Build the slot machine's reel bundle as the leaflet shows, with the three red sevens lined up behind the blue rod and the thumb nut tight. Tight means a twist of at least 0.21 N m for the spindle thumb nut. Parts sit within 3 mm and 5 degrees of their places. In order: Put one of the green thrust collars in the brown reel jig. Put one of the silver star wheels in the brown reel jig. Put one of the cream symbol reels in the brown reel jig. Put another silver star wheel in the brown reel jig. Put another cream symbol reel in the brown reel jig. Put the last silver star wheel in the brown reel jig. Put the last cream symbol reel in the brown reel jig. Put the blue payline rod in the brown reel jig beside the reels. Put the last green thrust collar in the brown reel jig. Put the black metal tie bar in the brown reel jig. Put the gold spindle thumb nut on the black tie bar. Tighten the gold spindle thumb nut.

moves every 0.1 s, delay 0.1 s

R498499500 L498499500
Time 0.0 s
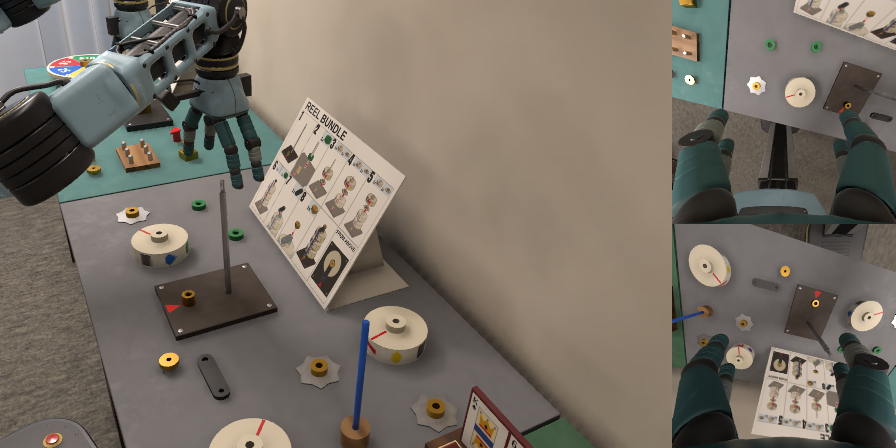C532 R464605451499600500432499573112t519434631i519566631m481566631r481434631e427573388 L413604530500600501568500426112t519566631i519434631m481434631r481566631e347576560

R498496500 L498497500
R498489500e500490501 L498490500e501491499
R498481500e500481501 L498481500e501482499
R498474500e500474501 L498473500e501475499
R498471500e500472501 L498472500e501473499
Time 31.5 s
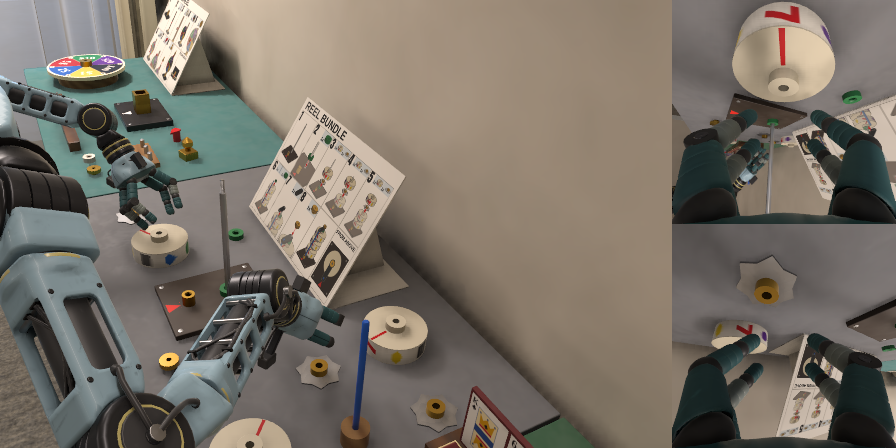C532 R501672435532574559413499549048t519468631i519532631m481532631r481468631e462620330 L420668513557574464554500584055t518535631i519464631m481465631r481535631e315605527

R505514494
R506515495500503499500
R506516495500503499500
R506517495
R505517495500502500500
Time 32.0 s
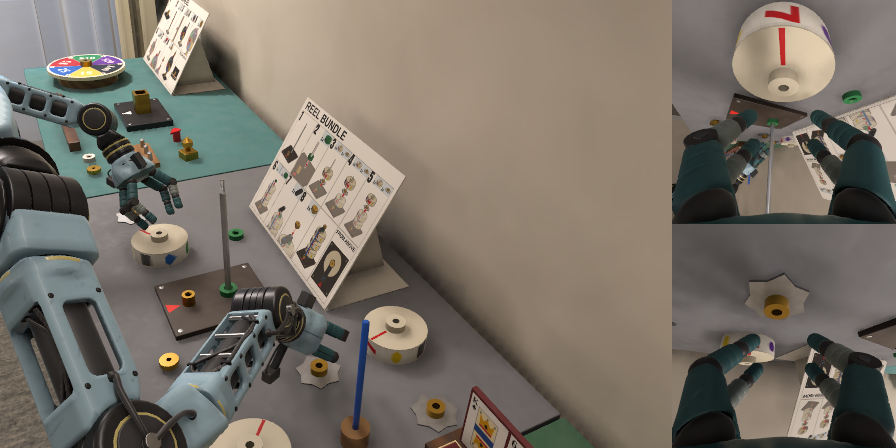C532 R504679433535574558415500552048t519468631i519532631m481532631r481468631e460623331 L420668513557574464554500584055t518535631i519464631m481465631r481535631e315605527

R503516496
R501515498
R500514499
R499511499
R499508499
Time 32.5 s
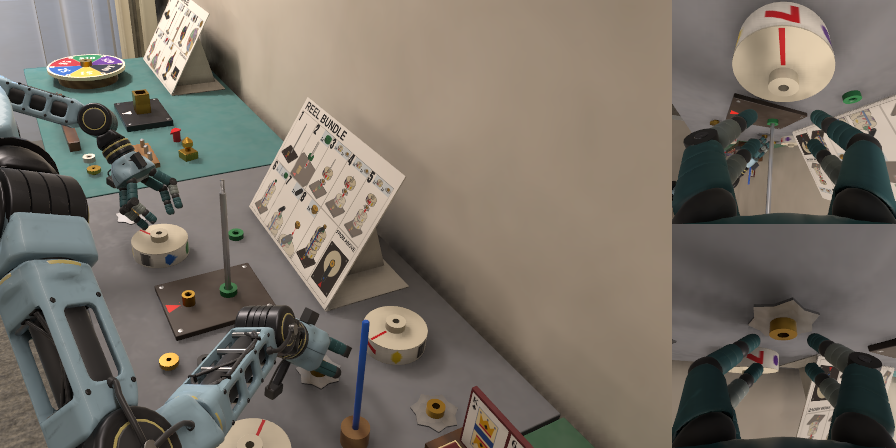C532 R505686433535574558415500553048t519468631i519532631m481532631r481468631e458626332 L420668513557574464554500584055t518535631i519464631m481465631r481535631e315605527

R499505499
hold
hold
hold
Rt500506500i500494500m500494500r500506500
Rt500512500i500488500m500488500r500512500
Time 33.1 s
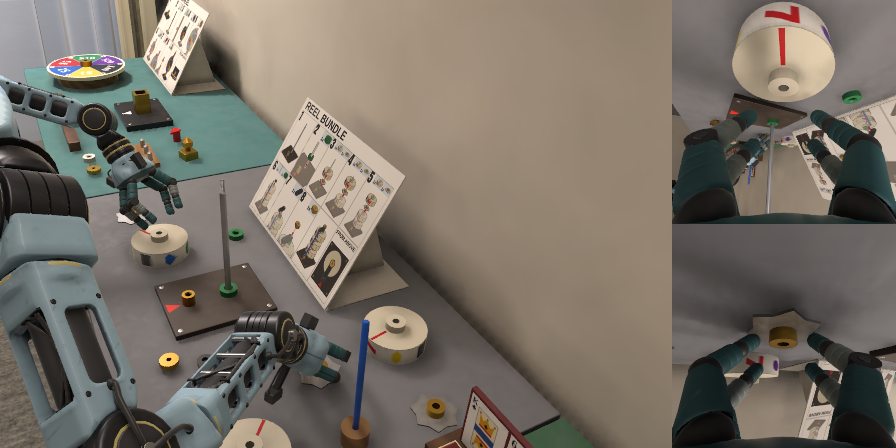C532 R505687433535574558415500553047t519469631i519532631m481532631r481469631e458627332 L420668513557574464554500584055t518535631i519464631m481465631r481535631e315605527

Rt500512500
Rt500511500i500499500m500489500r500511500
Rt500504499i500492498m500493498r500507498
Rt500506498i500489497m500490497r500510497
Rt500505497i500486496m500491496r500509496
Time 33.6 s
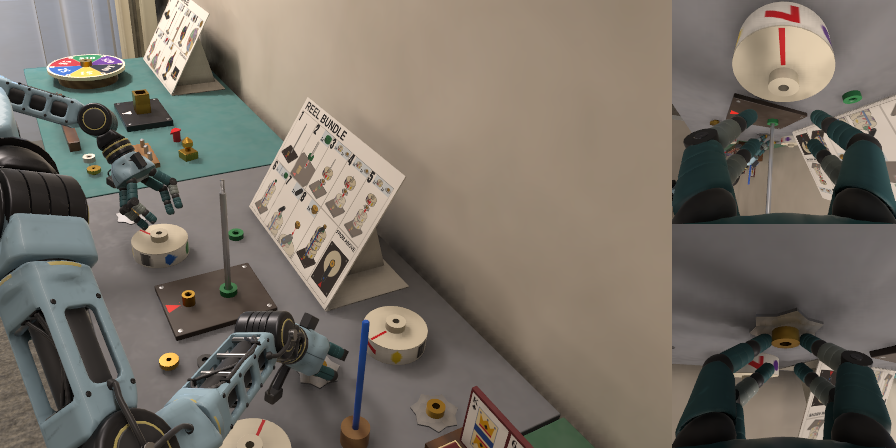C532 R505687433535574558415500553025t519480631i519522631m481515629r481485629e458627332 L420668513557574464554500584055t518535631i519464631m481465631r481535631e315605527

Rt500508498i500487497m500492498r500508498
hold
hold
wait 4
R500498499
R500496499i500489497
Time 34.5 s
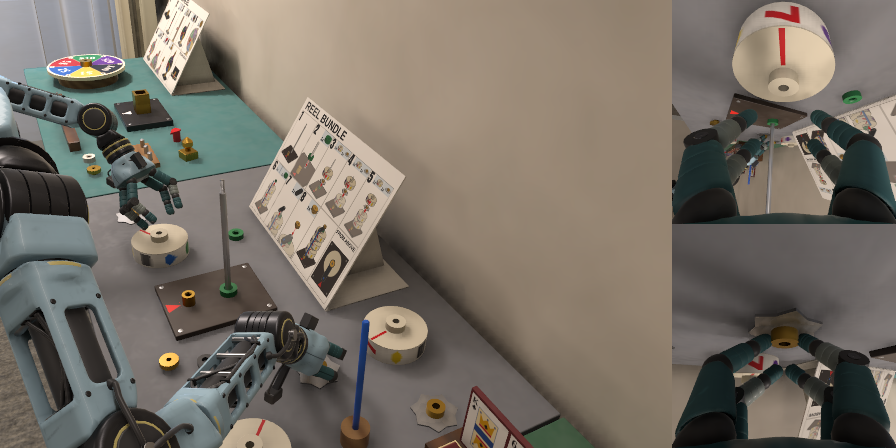C532 R505686432535574558415500553024t519481631i519521631m481509628r481491628e458626332 L420668513557574464554500584055t518535631i519464631m481465631r481535631e315605527

R499492499
R499488499
R499484499
R499480500t500506498m500501500r500499500
R497473504t500508497i500486495m500499499r500501499
